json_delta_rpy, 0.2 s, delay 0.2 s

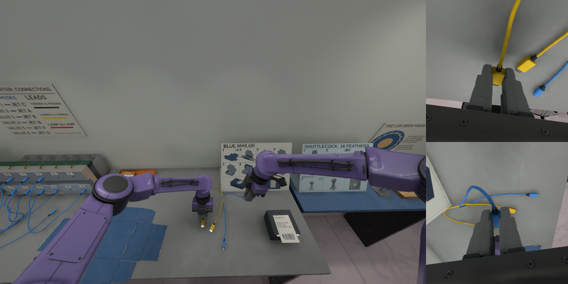R 471 -151 229, -1 17 -99, -100 -4 0, 13. L 446 49 55, -35 1 -94, -5 -100 1, 17. Base. Head 0 38. Camera 137 0 786, 79 0 -62, 0 -100 0

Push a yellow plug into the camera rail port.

{"right": {"position": {"x": 0.9, "y": 3.7, "z": 13.1}, "rotation": {"roll": -0.4, "pitch": 0.2, "yaw": -3.8}, "grip": 0.00}, "left": {"position": {"x": 15.3, "y": 8.5, "z": 32.2}, "rotation": {"roll": 0.4, "pitch": -1.0, "yaw": 8.2}, "grip": 0.00}}
